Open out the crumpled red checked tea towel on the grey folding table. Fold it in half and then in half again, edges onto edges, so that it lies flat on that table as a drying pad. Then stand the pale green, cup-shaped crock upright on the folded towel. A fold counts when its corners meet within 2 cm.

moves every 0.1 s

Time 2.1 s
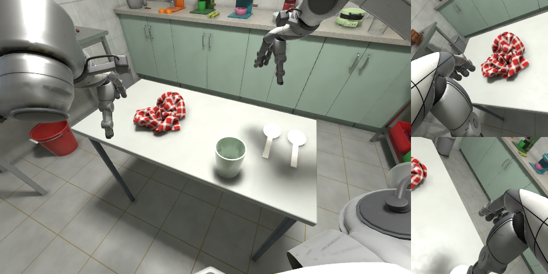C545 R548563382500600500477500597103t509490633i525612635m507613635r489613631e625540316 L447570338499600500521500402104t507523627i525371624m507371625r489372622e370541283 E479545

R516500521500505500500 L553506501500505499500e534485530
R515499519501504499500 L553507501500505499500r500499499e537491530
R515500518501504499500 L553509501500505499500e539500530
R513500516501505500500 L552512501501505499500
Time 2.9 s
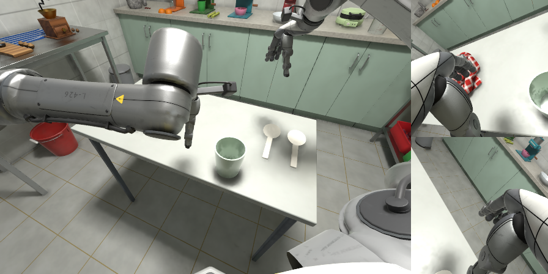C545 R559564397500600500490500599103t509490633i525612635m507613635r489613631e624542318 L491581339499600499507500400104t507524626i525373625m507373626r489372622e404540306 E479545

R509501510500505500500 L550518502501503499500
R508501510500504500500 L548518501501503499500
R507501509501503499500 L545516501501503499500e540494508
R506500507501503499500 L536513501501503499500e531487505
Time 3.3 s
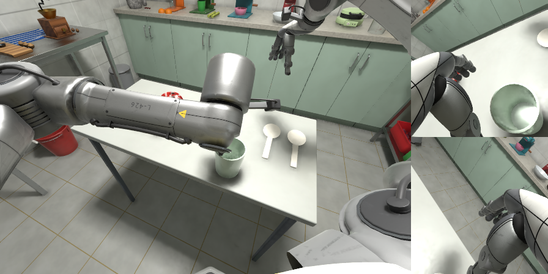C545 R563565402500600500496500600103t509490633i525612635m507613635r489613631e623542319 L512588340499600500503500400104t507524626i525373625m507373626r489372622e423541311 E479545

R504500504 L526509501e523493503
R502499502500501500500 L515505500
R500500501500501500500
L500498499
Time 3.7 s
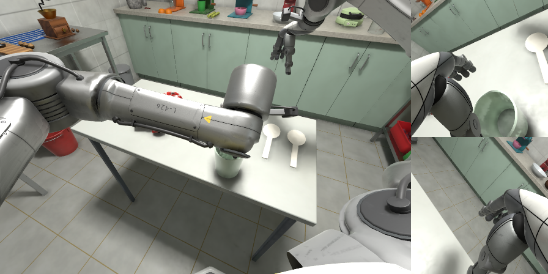C545 R564566404500600500498500600103t509490633i525612635m507613635r489613631e622543319 L519592341499600500502500400104t507524626i525373625m507373626r489372622e430540312 E479545

hold
hold
hold
R500498498
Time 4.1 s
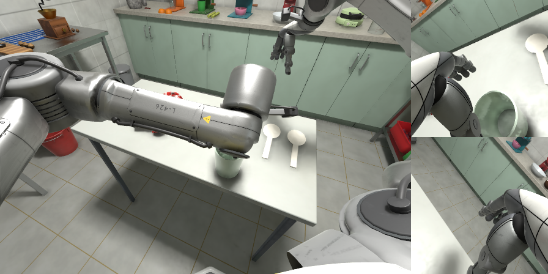C545 R564566404500600500499500600103t509490633i525612635m507613635r489613631e622543319 L519592341500600501502501400104t507524626i525373625m507373626r489372622e430540312 E479545

R499498497 L499498498
R499498497
hold
hold
L500500499
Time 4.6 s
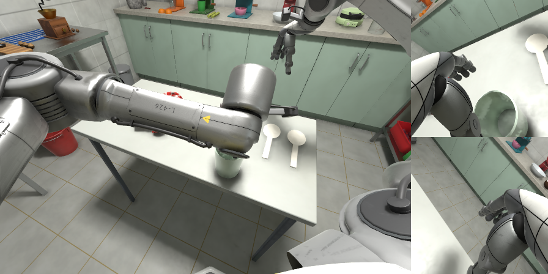C545 R564566403500600500499500600103t509490633i525612635m507613635r489613631e622543319 L519591341500600501502501400104t507524626i525373625m507373626r489372622e430540312 E479545

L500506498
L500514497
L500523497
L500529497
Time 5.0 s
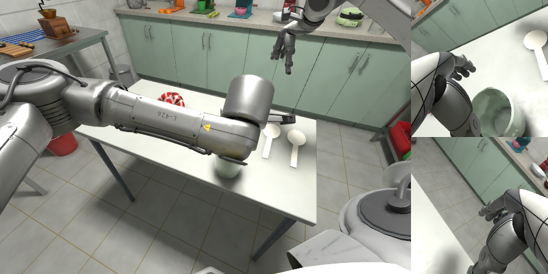C545 R564566403500600500499500600103t509490633i525612635m507613635r489613631e622543319 L520597340500600501502501400104t507524626i525373625m507373626r489372622e430544313 E479545

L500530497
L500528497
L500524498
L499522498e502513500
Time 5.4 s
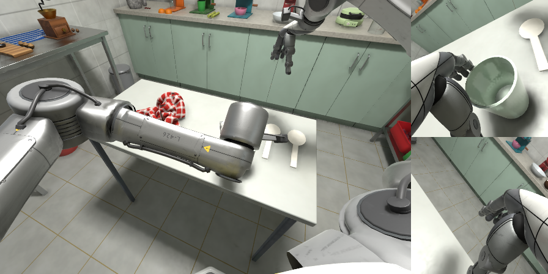C545 R564566403500600500499500600103t509490633i525612635m507613635r489613631e622543319 L520609340500600501502501400104t507524626i525372625m507373626r489372622e431552313 E479545

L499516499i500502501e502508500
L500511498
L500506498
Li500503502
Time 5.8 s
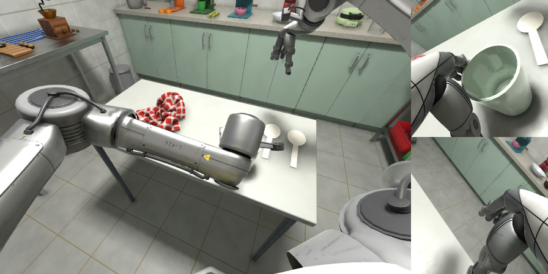C545 R564566403500600500499500600103t509490633i525612635m507613635r489613631e622543319 L520615340500600501502501400104t507524626i525372625m507373626r489372622e431554313 E479545

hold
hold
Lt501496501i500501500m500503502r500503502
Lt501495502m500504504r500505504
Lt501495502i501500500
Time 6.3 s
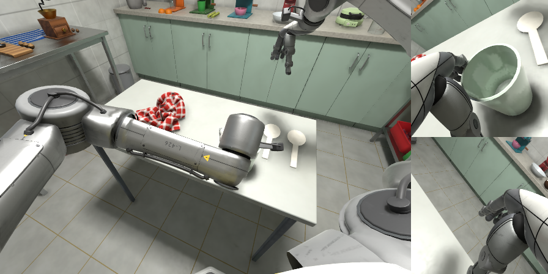C545 R564566403500600500499500600103t509490633i525612635m507613635r489613631e622543319 L520615340500600501502501400104t508520627i524372625m507376628r489375624e431554313 E479545

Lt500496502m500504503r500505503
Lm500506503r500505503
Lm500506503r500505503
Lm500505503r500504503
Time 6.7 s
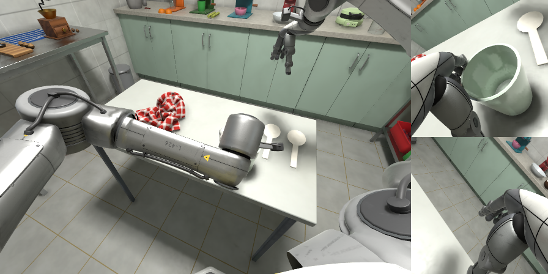C545 R564566403500600500499500600103t509490633i525612635m507613635r489613631e622543319 L520615340500600501502501400104t508517629i525371625m506382632r489381628e431554313 E479545

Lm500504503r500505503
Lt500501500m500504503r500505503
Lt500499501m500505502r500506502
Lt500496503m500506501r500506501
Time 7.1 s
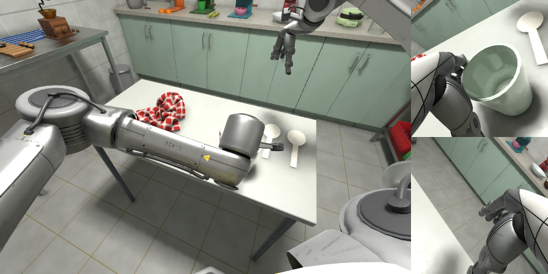C545 R564566403500600500499500600103t509490633i525612635m507613635r489613631e622543319 L520615340500600501502501400104t508517629i525371625m506387635r489388631e431554313 E479545

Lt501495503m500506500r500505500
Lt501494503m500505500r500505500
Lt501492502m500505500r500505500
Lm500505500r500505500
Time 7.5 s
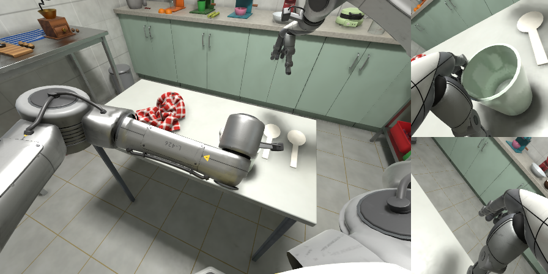C545 R564566403500600500499500600103t509490633i525612635m507613635r489613631e622543319 L520615340500600501502501400104t509509633i525371625m506394635r489394631e431554313 E479545

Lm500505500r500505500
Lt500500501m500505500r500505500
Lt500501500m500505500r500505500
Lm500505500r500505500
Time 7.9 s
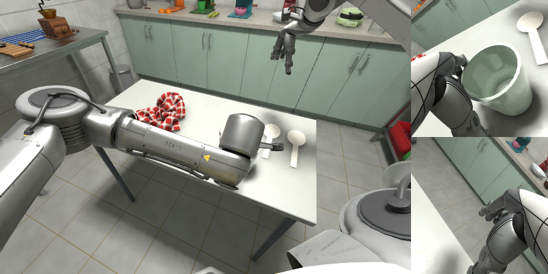C545 R564566403500600500499500600103t509490633i525612635m507613635r489613631e622543319 L520615340500600501502501400104t509508633i525371625m506400635r489400631e431554313 E479545

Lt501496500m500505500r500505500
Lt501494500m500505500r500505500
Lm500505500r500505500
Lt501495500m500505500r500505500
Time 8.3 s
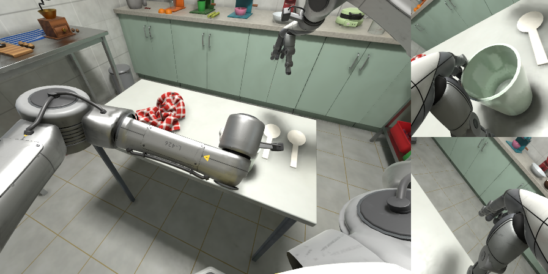C545 R564566403500600500499500600103t509490633i525612635m507613635r489613631e622543319 L520615340500600501502501400097t510502634i525371625m506406635r489407631e431554313 E479545

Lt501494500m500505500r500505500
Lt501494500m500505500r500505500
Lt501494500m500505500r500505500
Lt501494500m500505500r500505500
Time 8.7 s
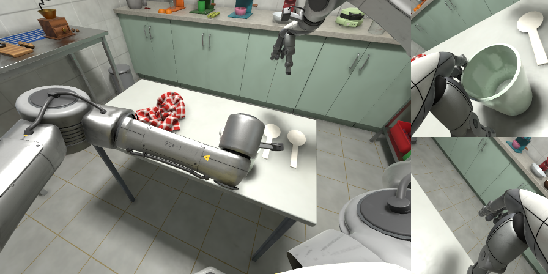C545 R564566403500600500499500600103t509490633i525612635m507613635r489613631e622543319 L520615340500600501502501400087t511495634i525371625m506413635r489413631e431554313 E479545

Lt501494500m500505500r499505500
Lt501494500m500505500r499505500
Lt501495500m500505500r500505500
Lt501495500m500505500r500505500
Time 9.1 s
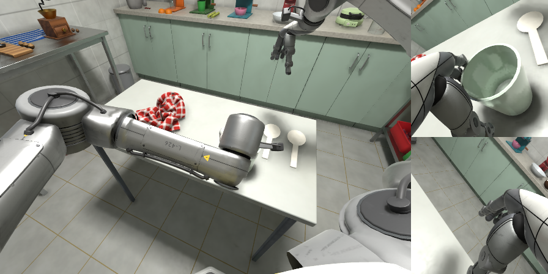C545 R564566403500600500499500600103t509490633i525612635m507613635r489613631e622543319 L520615340500600501502501400078t512489634i525371625m506418635r488418631e431554313 E479545

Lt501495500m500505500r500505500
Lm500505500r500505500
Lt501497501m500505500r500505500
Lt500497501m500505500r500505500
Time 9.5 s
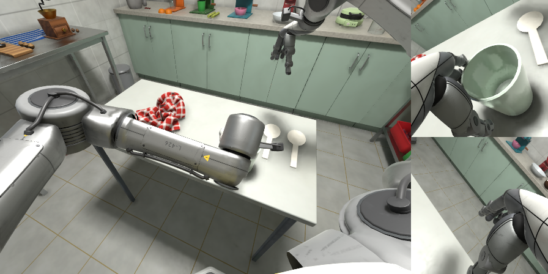C545 R564566403500600500499500600103t509490633i525612635m507613635r489613631e622543319 L520615340500600501502501400069t513484634i525372625m506424635r489425631e431554313 E479545

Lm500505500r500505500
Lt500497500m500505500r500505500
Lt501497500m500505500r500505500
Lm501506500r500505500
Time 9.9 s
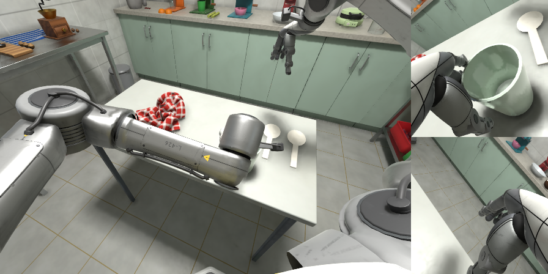C545 R564566403500600500499500600103t509490633i525612635m507613635r489613631e622543319 L520615340500600501502501400063t514480634i525372625m506430636r489431631e431554313 E479545

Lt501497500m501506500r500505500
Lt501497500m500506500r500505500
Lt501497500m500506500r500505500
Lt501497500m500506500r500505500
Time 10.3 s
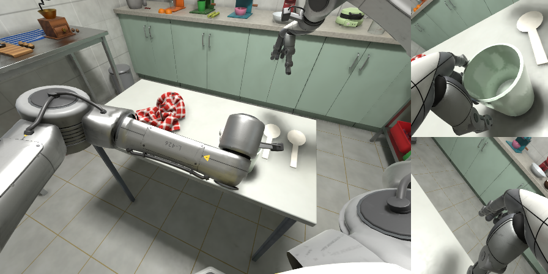C545 R564566403500600500499500600103t509490633i525612635m507613635r489613631e622543319 L520615340500600501502501400056t514477634i525372625m506437636r489438631e431554313 E479545

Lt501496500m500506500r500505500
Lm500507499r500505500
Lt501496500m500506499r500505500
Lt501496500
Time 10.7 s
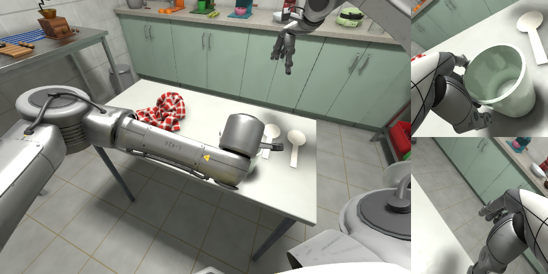C545 R564566403500600500499500600103t509490633i525612635m507613635r489613631e622543319 L520615340500600501502501400048t515473634i525372625m507444635r489444632e431554313 E479545

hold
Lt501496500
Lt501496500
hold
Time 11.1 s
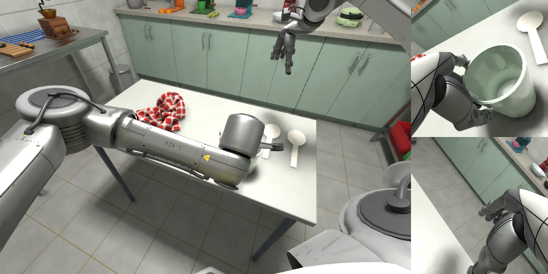C545 R564566403500600500499500600103t509490633i525612635m507613635r489613631e622543319 L520615340500600501502501400043t516468634i525372625m507445635r489445631e431554313 E479545

Lt501497500
Lt501497500
Lt501497500
L500497499t500497500
L500494499t500497500
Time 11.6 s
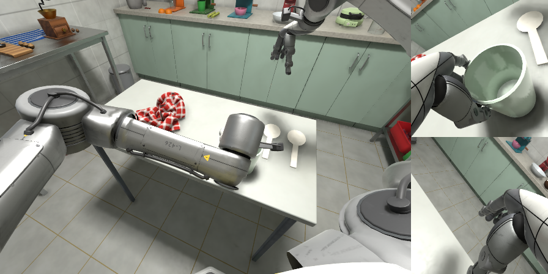C545 R564566403500600500499500600103t509490633i525612635m507613635r489613631e622543319 L520615340500600501502501400040t516464634i525372625m507445635r489445631e431554313 E479545

L499490499t501497500
L499485498t500496498i500503501m500502499r500479501
L499481499t501488495i499508503m500504498r500469500
L500479499500500500500t501490496i499507503
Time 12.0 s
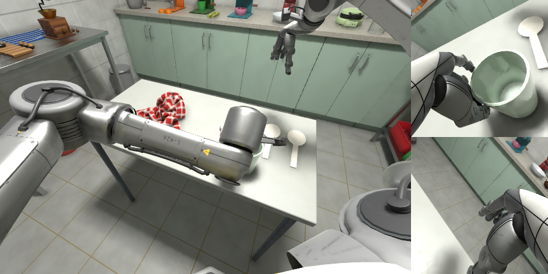C545 R564566403500600500499500600103t509490633i525612635m507613635r489613631e622543319 L520609340500600501502501400033t517460633i525375626m507447634r488428632e431551313 E479545

L500479499t500491497
L500480499t500492498i500503502m499503499
L499484499t500490496i500504501m499503498e499488500
L499488499t498512503i501496499m500498501r500504500
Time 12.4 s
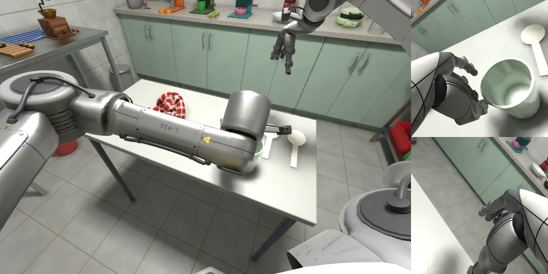C545 R564566403500600500499500600103t509490633i525612635m507613635r489613631e622543319 L520601340500600501502501400021t518452631i524381629m506448634r489414632e430546313 E479545

L500492499i500498501r500505500
Li500497501r500505500
Lt499507501i500503502r500505500
L499499498i500506503r500505500
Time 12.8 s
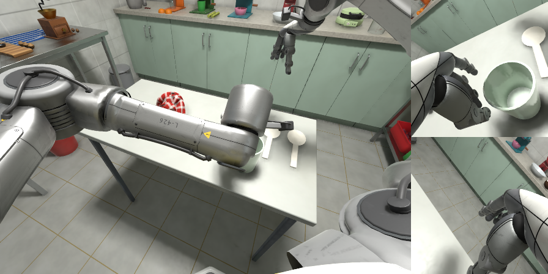C545 R564566403500600500499500600103t509490633i525612635m507613635r489613631e622543319 L520600340500600500502500400037t516466634i525379630m507445635r489420632e430545313 E479545

Lt500502500i500506503r500505500
Lt499503500r500505500
Li500503502r500506500
Lt500503500i500503502r500506500
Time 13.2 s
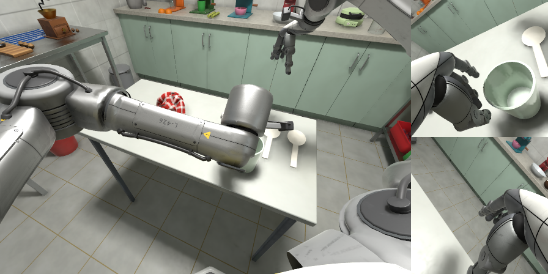C545 R564566403500600500498500600103t509490633i525612635m507613635r489613631e622543319 L520600340500600500502500400038t515469634i525385633m507445635r489426632e430545313 E479545

Li500504502r500506500
Lt500502500i500505502r500506500
Lt499508500i500517503m500491501r500496500
L501494499t498511500i500528500m500472501r500488500
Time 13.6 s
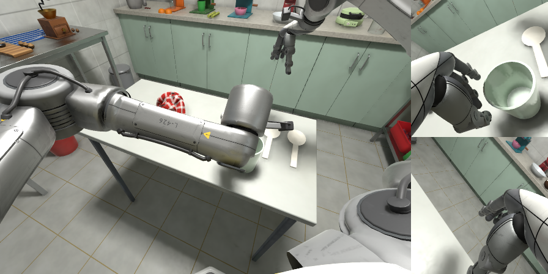C545 R564566403500600500499500600103t509490633i525612635m507613635r489613631e622543319 L520600340500600500502500400038t515472634i525392636m507444635r489432632e430545313 E479545

L502489500500501500500t498513500i500521499m500469500r500481500
L505484501t498512500i500506498m500478499
L508483502500502500500t498512500i500493500m500483499r500485500
L512485503500504500500t498512500i500489500m500487500r500486500
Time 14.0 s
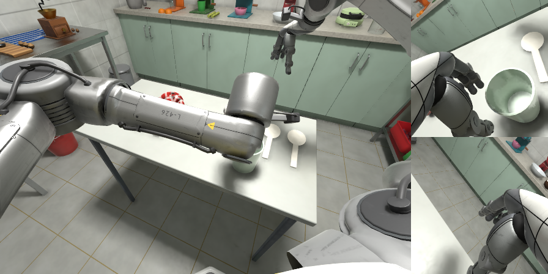C545 R564566403500600500499500600103t509490633i525612635m507613635r489613631e622543319 L522594341500600500500500400060t512488634i525410635m507413635r489412632e432542313 E479545

L515491503500505500500t498511500i500489500m500486500r500486500
L516495504500506500500t498511500i500489500m500488500r500488499
L517497504500507499500t498511500i500489500m500489500r500489499
L516498504501506499500t498511499i500489500m500489500r500489500
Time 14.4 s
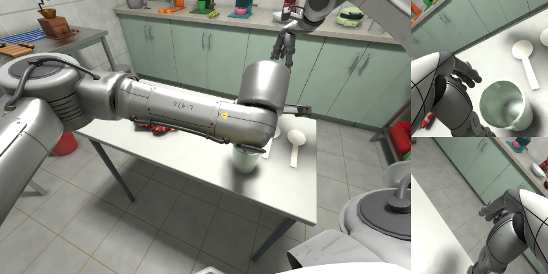C545 R564566403500600500499500600103t509490633i525612635m507613635r489613631e622543319 L529592342500600500491500400091t510502634i525395636m507396636r489395631e437541313 E479545

L515498503501505500500t499510498i500490498m500489499r500489499
L512498502501505500500t499510495i500490496m500489496r500489497
L508498501500504499500t499511494i500490494m500489494r500489494
L504499500t499512494i500489493m500489493r500489493
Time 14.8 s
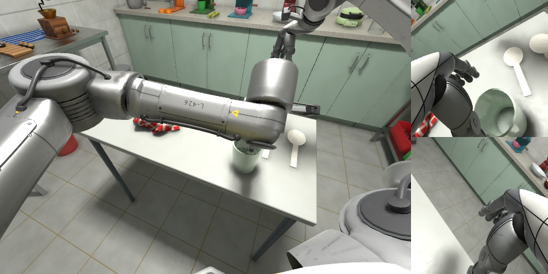C545 R564566403500600500499500600103t509490633i525612635m507613635r489613631e622543319 L534591344500600500484500401104t508515630i525383632m507382632r488381628e440541313 E479545

L501499499t499511496i500490494m500490494r500491494
Lr500494496
Li500497498
hold
